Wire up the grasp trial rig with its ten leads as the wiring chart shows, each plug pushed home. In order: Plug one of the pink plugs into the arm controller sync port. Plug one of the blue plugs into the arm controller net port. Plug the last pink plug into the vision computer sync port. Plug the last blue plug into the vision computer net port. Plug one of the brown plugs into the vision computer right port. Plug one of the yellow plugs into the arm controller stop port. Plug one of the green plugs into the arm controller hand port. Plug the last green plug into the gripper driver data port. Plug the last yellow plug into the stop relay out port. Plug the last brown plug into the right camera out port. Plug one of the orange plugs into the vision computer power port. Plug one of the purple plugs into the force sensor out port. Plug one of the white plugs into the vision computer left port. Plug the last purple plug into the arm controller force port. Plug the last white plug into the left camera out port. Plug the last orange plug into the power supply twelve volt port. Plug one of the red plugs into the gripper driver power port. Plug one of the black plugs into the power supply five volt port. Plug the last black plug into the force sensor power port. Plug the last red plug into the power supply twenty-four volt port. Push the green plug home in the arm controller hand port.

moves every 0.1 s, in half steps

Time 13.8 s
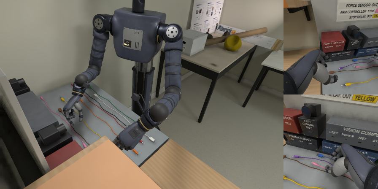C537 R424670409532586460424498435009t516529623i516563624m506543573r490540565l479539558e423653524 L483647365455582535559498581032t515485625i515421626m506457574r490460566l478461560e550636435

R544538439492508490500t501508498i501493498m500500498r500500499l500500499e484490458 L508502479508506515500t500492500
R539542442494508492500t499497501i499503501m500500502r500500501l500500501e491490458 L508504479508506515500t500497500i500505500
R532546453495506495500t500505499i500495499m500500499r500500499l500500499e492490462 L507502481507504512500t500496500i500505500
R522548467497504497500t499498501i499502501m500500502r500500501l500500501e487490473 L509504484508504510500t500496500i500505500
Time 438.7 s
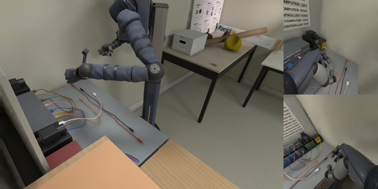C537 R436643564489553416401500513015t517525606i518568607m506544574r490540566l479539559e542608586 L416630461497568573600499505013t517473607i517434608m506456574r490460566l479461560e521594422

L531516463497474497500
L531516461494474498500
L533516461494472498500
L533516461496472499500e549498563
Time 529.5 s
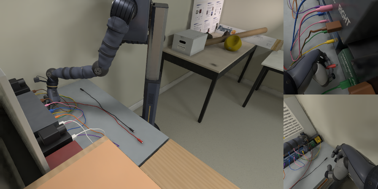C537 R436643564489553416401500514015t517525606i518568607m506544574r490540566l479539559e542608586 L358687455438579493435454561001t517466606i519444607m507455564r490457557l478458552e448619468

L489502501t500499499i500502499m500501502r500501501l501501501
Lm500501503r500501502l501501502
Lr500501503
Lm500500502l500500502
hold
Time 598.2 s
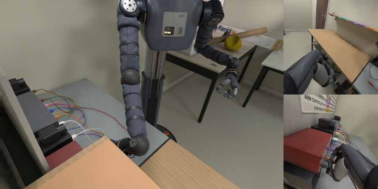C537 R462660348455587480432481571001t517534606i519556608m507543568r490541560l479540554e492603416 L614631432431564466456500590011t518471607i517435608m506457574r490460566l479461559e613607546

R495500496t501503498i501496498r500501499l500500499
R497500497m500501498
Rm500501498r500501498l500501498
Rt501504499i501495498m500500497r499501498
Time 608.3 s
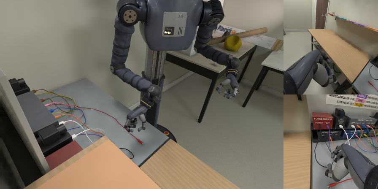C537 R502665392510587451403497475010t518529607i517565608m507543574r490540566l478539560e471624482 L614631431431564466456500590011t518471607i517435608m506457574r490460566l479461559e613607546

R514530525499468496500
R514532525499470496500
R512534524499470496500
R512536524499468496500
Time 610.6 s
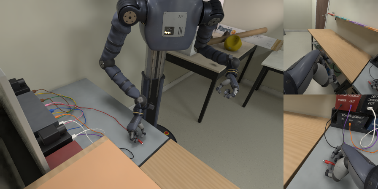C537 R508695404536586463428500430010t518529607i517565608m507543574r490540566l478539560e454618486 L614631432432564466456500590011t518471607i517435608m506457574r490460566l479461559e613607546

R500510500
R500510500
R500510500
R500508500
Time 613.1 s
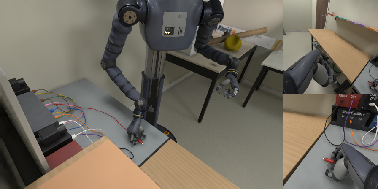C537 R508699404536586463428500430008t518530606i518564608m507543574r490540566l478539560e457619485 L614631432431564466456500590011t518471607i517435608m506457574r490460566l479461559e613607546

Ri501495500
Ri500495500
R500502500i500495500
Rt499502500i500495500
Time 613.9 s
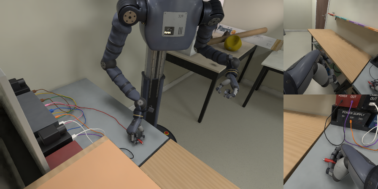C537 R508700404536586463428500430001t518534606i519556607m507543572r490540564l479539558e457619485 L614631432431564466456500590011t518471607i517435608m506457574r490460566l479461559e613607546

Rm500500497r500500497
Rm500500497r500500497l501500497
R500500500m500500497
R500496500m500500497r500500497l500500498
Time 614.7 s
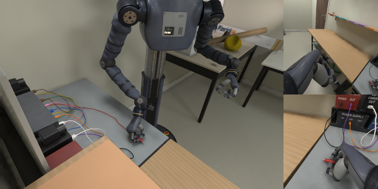C537 R508695404536586463428500430001t517534606i518556608m507544566r490540558l479540553e455618486 L614631431431564466456500590011t518471607i517435608m506457574r490460566l479461559e613607546

R489456503501514498500m500500502r499501501l500500501
R486454505501518498500
R486454506500522500500e502496517
R484458504499524502500
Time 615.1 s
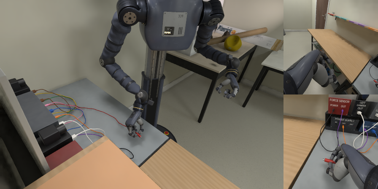C537 R505685405531586459420501440001t517534606i518556608m507543567r490541559l478540554e454617491 L614631432431564466456500590011t518471607i517435608m506457574r490460566l479461559e613607546

R482466503500524500500
R479470501500524500500
R478472498500526500500
R478476498502526501500
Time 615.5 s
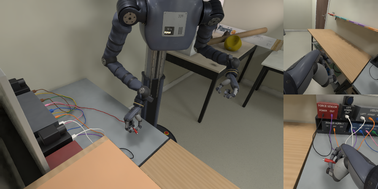C537 R500678405523586454410501456001t517534606i518556608m507543567r490541559l478540554e458618494 L614631431431564466456500590011t518471607i517435608m506457574r490460566l479461559e613607546

R476480496502526501500
R477482494500524500500
R475484493499524502500
R475486493501526502500e521508493
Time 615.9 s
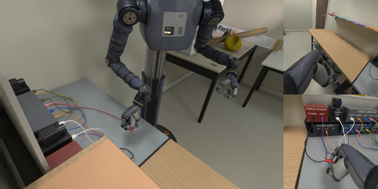C537 R494674404514586451403501474001t517534606i518556608m507543567r490541559l478540554e462619495 L614631431432564466456500590011t518471607i517435608m506457574r490460566l479461559e613607546

R475488493502526501500
R475490491500526500500
R475492491500524500500e514510485
R474494491502524499500e499508473
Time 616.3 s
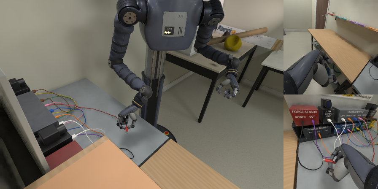C537 R488672402504586450400501493001t517534606i518556608m507543567r490541559l478540554e466621493 L614632431431564466456500590011t518471607i517435608m506457574r490460566l479461559e613607546

R472494490502526499500e500508471
R474496489502526501500
R477498487502524499500
R475500485501524498500
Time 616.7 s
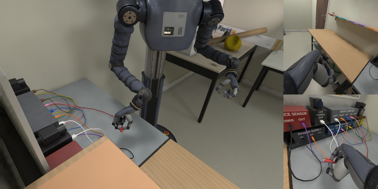C537 R482671399496587451401502512001t517534606i518556608m507543567r490541559l478540554e468623488 L614631431432564466456500590011t518471607i517435608m506457574r490460566l479461559e613607546

R475502485501526498500
R473504484502526499500
R472504482502524499500
R470506481501524498500
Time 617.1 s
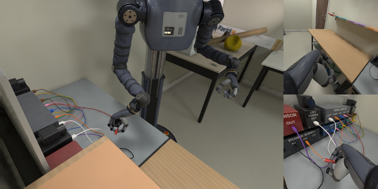C537 R476672396488588454405503531001t517534606i518556608m507543567r490541559l478540554e474624483 L614631431432564466456500590011t518471607i517435608m506457574r490460566l479461559e613607546

R468508481501526498500e511504466
R467510478501526496500
R465514478501524496500
R463518475501524496500
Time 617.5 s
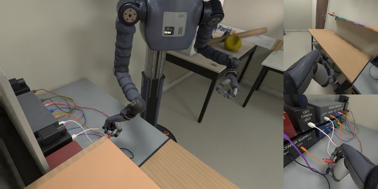C537 R468674391481588457413505548001t517534606i518556608m507543567r490541559l478540554e476625476 L614631432432564466456500590011t518471607i517435608m506457574r490460566l479461559e613607546

R464520473501522496500
R462520473501520496500
R461520475499518496500
R461520477499516498500
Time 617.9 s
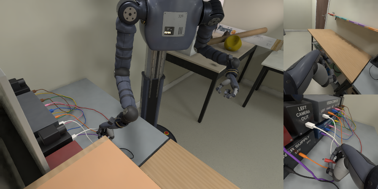C537 R460679386478589461421508561001t517534606i518556608m507543567r490541559l478540554e478625467 L614631431432564466456500590011t518471607i517435608m506457574r490460566l479461559e613607546

R460520479499514498500
R458520480498512499500
R455522482496510501500e483494472
R455520483496508501500
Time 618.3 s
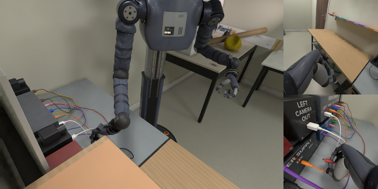C537 R451684381474589461428509569001t517534606i518556608m507543567r490541559l478540554e476624460 L614631431432564466456500590011t518471607i517435608m506457574r490460566l479461559e613607546

R455516483
R458512486498502499500
R464506488
R474502491
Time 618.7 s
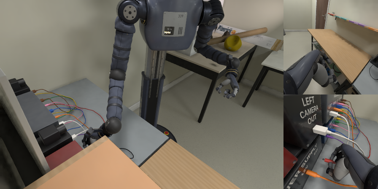C537 R441687378474588460429510570001t517534606i519556608m507543567r490541559l478540554e473623456 L614631431432564466456500590011t518471607i517435608m506457574r490460566l479461559e613607546

R479500492
R487500494
hold
hold
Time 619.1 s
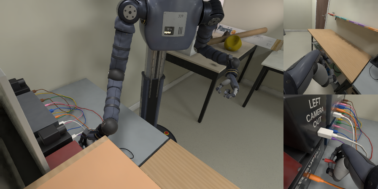C537 R439687377474588460429510570001t517534606i519556608m507543567r490541559l478540554e472623455 L614631431431564466456500590011t518471607i517435608m506457574r490460566l479461559e613607546

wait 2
R500500500500502500500
R499500498
R497498497499504502500
R495498496499506502500
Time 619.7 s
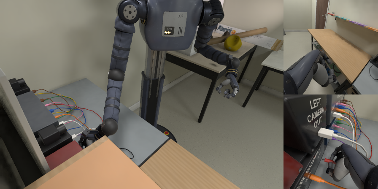C537 R438687376472588461431510571001t517534606i519556608m507543567r490541559l478540554e472622454 L614631431432564466456500590011t518471607i517435608m506457574r490460566l479461559e613607546

R495498495500506500500
R495498495500506500500
R495498496499506502500
R497498497
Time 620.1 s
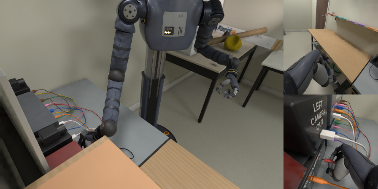C537 R437686375470587462434510574001t517534606i519556608m507543567r490541559l478540554e472622451 L614631431432564466456500590011t518471607i517435608m506457574r490460566l479461559e613607546

hold
R500500500
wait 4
R498498501
hold
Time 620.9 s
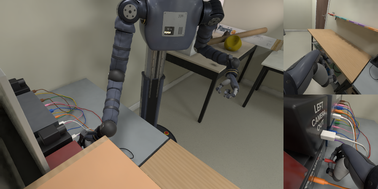C537 R437686375470587462434509575001t517534606i519556608m507543567r490541559l478540554e472622451 L614631431431564466456500590011t518471607i517435608m506457574r490460566l479461559e613607546

hold
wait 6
R499500498
hold
R497500495
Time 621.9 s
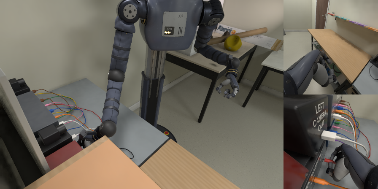C537 R436686375470587462434509575001t517534606i519556608m507543567r490541559l478540554e472622451 L614631431432564466456500590011t518471607i517435608m506457574r490460566l479461559e613607546

hold
R497500497
hold
hold
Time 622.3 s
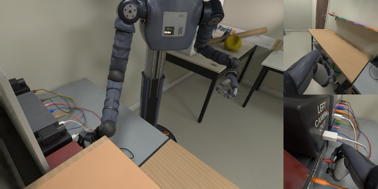C537 R436686374470587462434509575001t517534606i519556608m507543567r490541559l478540554e472621450 L614631432431564466456500590011t518471607i517435608m506457574r490460566l479461559e613607546

R497500497
hold
R497500495
R495500495
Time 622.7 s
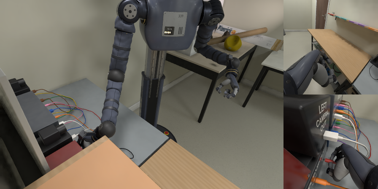C537 R436686374470587462434509575001t517534606i519556608m507543567r490541559l478540554e472621450 L614631432431564466456500590011t518471607i517435608m506457574r490460566l479461559e613607546

Rt501503499i501496499
R500500500t502504498i501496498m500501499
Ri501495498m500501498r500501499l500501499
Rr500501498
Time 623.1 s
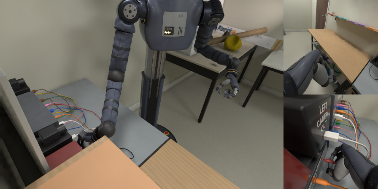C537 R435686374470587462434510575001t517534606i519556608m507544566r490542559l478541554e472621450 L614631431432564466456500590011t518471607i517435608m506457574r490460566l479461559e613607546

Rt501504498m500500498l500501498
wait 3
Rt501506498i501494497
Rt501507497m500501499r500501499
R498500499i501493496l500500499
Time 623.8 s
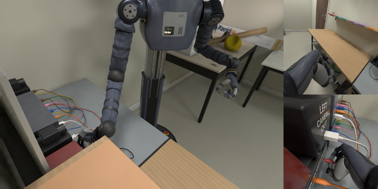C537 R435686374470587462434510575001t517534606i519556608m507545564r490543557l478541552e472621450 L614631431431564466456500590011t518471607i517435608m506457574r490460566l479461559e613607546

hold
R499500498
hold
Rt501508497m500500499r500500499
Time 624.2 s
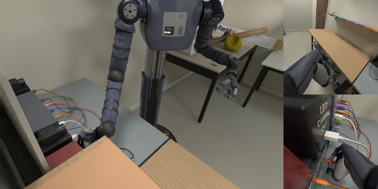C537 R435686374470587462434509575001t517534606i519556608m507545564r490543557l478541551e472621449 L614631432431564466456500590011t518471607i517435608m506457574r490460566l479461559e613607546

R496500499t502509496i502491495
Rt502510495i502490494
Rt502512494i502488493
R497500497t502513493i502487492
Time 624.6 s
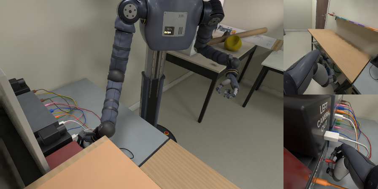C537 R435686374470587462434509575001t517535606i521556609m507545563r490543556l478541551e472621449 L614631432431564466456500590011t518471607i517435608m506457574r490460566l479461559e613607546

Rt502514493i502486491
hold
hold
Rt504514492
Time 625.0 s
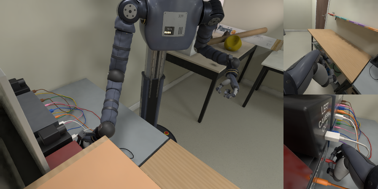C537 R435686373470587462434510574000t516535606i519556609m507545563r490543556l478541551e472621449 L614632431431564466456500590011t518471607i517435608m506457574r490460566l479461559e613607546

R498502499
hold
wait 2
R496500499
R495500496
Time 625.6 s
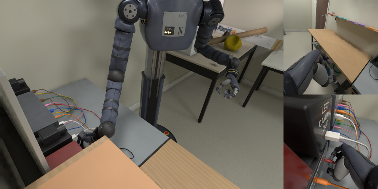C537 R435686373470587462434510574000t516535606i519556609m507545563r490543556l478541551e472621449 L614632432431564466456500590011t518471607i517435608m506457574r490460566l479461559e613607546

hold
R493500496
hold
R491500494
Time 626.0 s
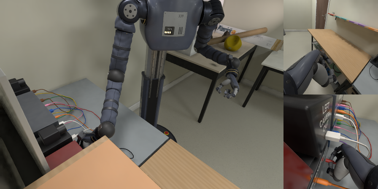C537 R435686373470587462434509574000t516535606i519556609m507545563r490543556l478541551e472621449 L614631432431564466456500590011t518471607i517435608m506457574r490460566l479461559e613607546

hold
R491498494
R490498491
Rt505514493
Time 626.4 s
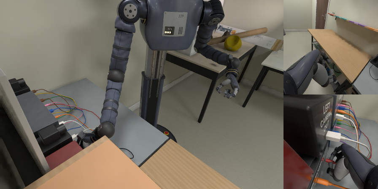C537 R435686373470587462434509575000t516535606i519556609m507545563r490543556l478541551e472621448 L614631432431564466456500590011t518471607i517435608m506457574r490460566l479461559e613607546

R488500491
hold
R488498491
R486498490
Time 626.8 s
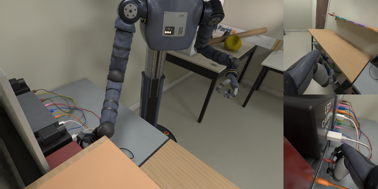C537 R435686373470588462434509575000t516535606i519556609m507545563r490543556l478541551e472621448 L614632432431564466456500590011t518471607i517435608m506457574r490460566l479461559e613607546

R487498488498502499500
R487498488
R488500491500500500500
R490500491
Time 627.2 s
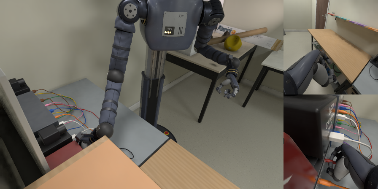C537 R434686372470587462434510575000t517535606i519556608m507545563r490543556l478541551e471620447 L614631432431564466456500590011t518471607i517435608m506457574r490460566l479461559e613607546

hold
hold
R489500493
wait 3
R490498491
R488498491
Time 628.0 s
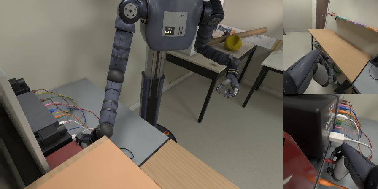C537 R434686372470587462434510575000t517535606i519556608m507545563r490543556l478541551e471620447 L614632432431564466456500590011t518471607i517435608m506457574r490460566l479461559e613607546

R488500491
hold
R490500491
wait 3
R493500494
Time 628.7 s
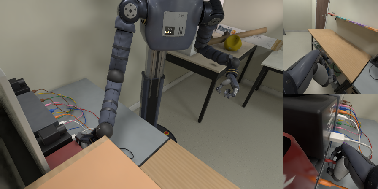C537 R433686372470587462434510575000t517535606i519556608m507545563r490543556l478541551e471620446 L614631432431564466456500590011t518471607i517435608m506457574r490460566l479461559e613607546

R497500497
R499500502
R503500505
R505500505
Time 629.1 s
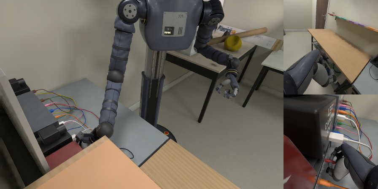C537 R434686372470587462434510575001t518535606i519556608m507545563r490543556l478541551e472621448 L614631431432564466456500590011t518471607i517435608m506457574r490460566l479461559e613607546

R505500505
hold
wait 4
Rt501507497i501492495
R501500502t499500500i500499500
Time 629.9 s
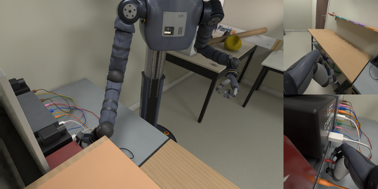C537 R434686372470587462434510575001t519534607i519555608m507545563r490543556l478541551e472621448 L614631431432564466456500590011t518471607i517435608m506457574r490460566l479461559e613607546

Rt500498500i500502500
Rt500497501i500503500
R500500500t501496500i500504500
Rt500493501i499508500m500499503r500499502l500500501
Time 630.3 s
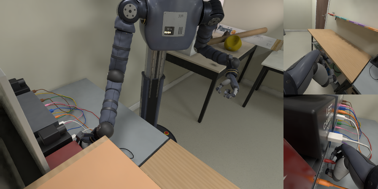C537 R434686372470587462434510575006t519531607i519559609m507545563r490543556l478541551e472621448 L614631432431564466456500590011t518471607i517435608m506457574r490460566l479461559e613607546

Rt499496500i499507499m500499506r500500504l501497503
R500500500t499500499r500499503l501498505
Rt499502499m499500506r500498506l501499503
R503498503m499500505r500498505l501500502
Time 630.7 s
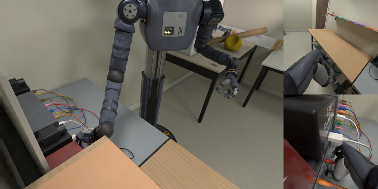C537 R434686372470587462434510575011t518529607i518565608m506544570r490541562l478539555e472621448 L614631432431564466456500590011t518471607i517435608m506457574r490460566l479461559e613607546

R510494509m500499505r500499505l500500502
R517492513r500500502
R522488517r500500502l500500502
R530484521500496500500
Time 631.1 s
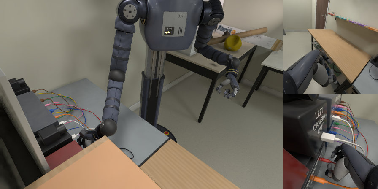C537 R438684375470587462434510575010t518529607i518565608m507543574r490540565l478539557e473622451 L614631431431564466456500590011t518471607i517435608m506457574r490460566l479461559e613607546

R537484523502492501500l501500502
R546484523504490499500
R548484521504490499500
R548484523502490501500l500500501e506506533
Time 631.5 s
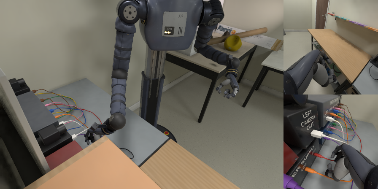C537 R448680380473588462429508570010t518529607i518565608m507543574r490540566l479539559e476624459 L614631431431564466456500590011t518471607i517435608m506457574r490460566l479461559e613607546

R545482525502490501500
R543478526501490502500
R541476526501490502500
R539472525501490502500
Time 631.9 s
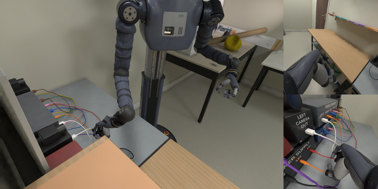C537 R457675386475588461423507564010t518529607i518565608m507543574r490540566l479539560e477625466 L614631432431564466456500590011t518471607i517435608m506457574r490460566l479461559e613607546

R536470527501490504500
R529468529501492504500
R525466532501492504500
R520462534501492504500
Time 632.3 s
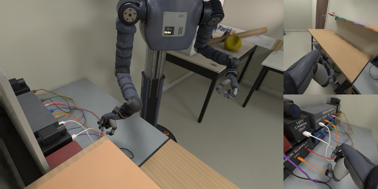C537 R464667393475588460419504558010t518529607i518565608m507543574r490540566l479539560e478625474 L614631431431564466456500590011t518471607i517435608m506457574r490460566l479461559e613607546

R513460535501492504500e487498534
R511460534499494504500
R509460534499494504500
R508462531499494504500
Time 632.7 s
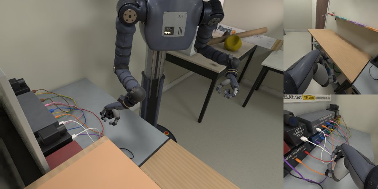C537 R466658401475587458416502554010t518529607i518565608m507543574r490540566l479539560e476625481 L614631431431564466456500590011t518471607i517435608m506457574r490460566l479461559e613607546

R505468528501494502500
R502474523501496502500
R502482517499496502500
R501490511e490496508
